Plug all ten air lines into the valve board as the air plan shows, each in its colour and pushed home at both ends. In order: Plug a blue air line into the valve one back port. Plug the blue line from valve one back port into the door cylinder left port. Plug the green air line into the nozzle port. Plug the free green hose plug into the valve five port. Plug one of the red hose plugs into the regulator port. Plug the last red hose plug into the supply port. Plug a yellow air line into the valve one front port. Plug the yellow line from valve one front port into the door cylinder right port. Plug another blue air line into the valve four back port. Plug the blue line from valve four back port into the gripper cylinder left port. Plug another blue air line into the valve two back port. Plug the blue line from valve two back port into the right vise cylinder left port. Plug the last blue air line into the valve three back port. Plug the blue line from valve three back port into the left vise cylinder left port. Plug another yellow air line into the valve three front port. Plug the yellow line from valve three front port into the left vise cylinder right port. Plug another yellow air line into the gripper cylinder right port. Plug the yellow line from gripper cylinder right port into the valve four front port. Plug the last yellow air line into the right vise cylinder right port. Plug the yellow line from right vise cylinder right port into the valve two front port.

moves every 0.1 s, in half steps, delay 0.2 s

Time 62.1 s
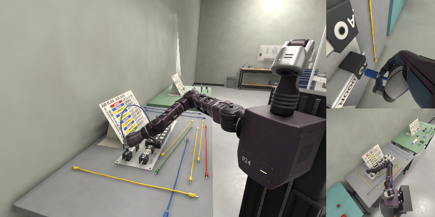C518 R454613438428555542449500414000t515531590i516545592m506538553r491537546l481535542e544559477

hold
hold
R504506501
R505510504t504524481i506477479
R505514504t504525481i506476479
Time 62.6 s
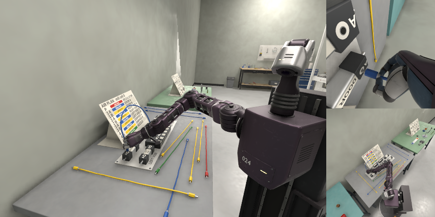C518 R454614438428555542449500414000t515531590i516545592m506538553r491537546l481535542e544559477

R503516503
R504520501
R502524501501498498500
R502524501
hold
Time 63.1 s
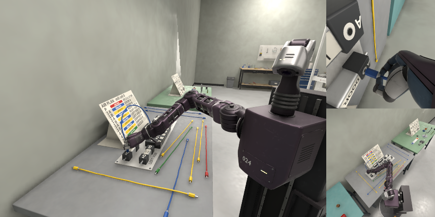C518 R454615439428555542449500414000t515532589i516546591m506538553r491537546l481535542e544559477

hold
hold
R504508501t504522484i506478482m500499501r500499501l500500501
R504504501t502511493i503489492m500499504r501498503l501499503
R504500501t500497501i500503499m500499506r501497505l501498506
R504498501t500491502i499509500m500499508r500498507l501499504
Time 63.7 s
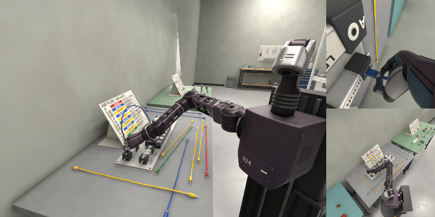C518 R454616439428555542450500413000t515532590i516546591m506538553r491537546l481535542e544559477

R503496499t500490502i499509500r500499507
R503494497t500493501i499507500r500500506l500500501
R508490494t500498499i500502500m499500502l500500501
R516484490500498500500r500501503e515500507
R526476485499492497500i500499500l500500502e526496511
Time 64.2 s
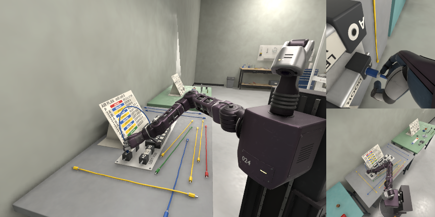C518 R455616439428556542450500413010t515523591i514556591m506536561r492533555l482533547e545559477

R532472481499484496500i500499500r500500499e534490511
R533474482499472491500
R533480483499464489500r500500498
R530482485499460489500
R528484484499462491500
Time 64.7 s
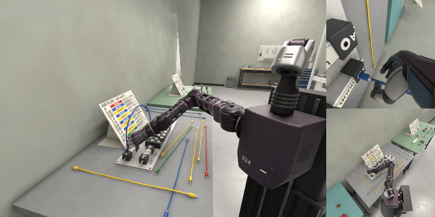C518 R461610436426558534459501409010t515523590i515556591m505536562r492534557l482533550e551557479

R525488481499464489500
R524490478499464489500
R523494474500464487500
R524498472502462486500
R527502469503460484500
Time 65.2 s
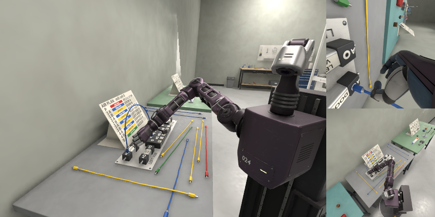C518 R468607431424565510490503401010t515523590i515556591m505536562r492534556l482533550e550539476

R527504469505460485500
R526502471506460483500
R525502475506460483500
R525502475506460483500
R525500477507460485500
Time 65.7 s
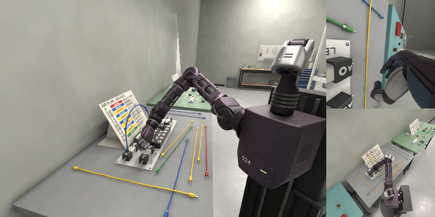C518 R474607424433573488523505403010t515523590i515556591m505536562r492534556l482533550e540525466

R525502477507460485500
R526504477507460485500
R529510476507460485500
R531516476507462485500
R535524476507462485500
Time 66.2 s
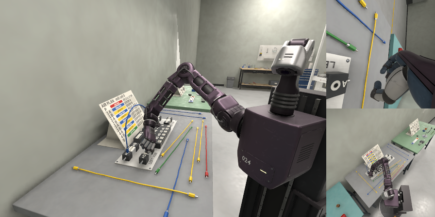C518 R481608418450582473555505416010t515523590i515556591m505536562r492534556l482533550e531520457

R540532475506460487500
R544538475506460487500t499490501i499509500
R546546475508462488500
R545546477508466490500t499492501
R537538483505474491500t499497500
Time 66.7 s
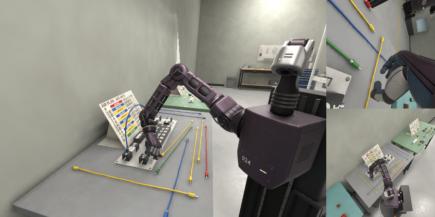C518 R490615412470589464580502439013t515521590i514557592m505536563r492534556l482533550e522522450

R525524489504482495500
hold
hold
R503500499
hold
